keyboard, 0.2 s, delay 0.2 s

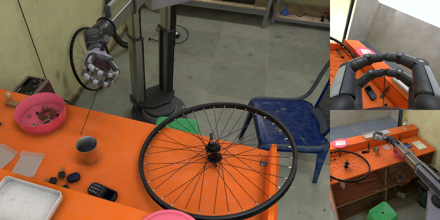R -188 585 723, 27 0 -96, -84 -48 -24, 0, tips 18 -8 130, 18 5 130, -18 7 131, -18 -8 131. Camera 957, 1 70 71, 100 -1 0

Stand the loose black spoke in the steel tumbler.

> a2 s7 l2
